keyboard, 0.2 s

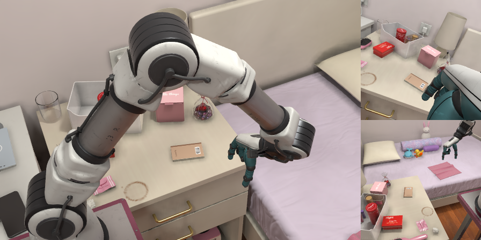R 108 902 779, -26 96 -7, -31 -2 95, 54, tips 15 0 125, 15 94 126, 6 43 74, -10 40 66. Camera 1823, -3 68 73, 100 4 0

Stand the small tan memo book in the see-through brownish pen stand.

> a12 f19 w39 k1 e1 j4
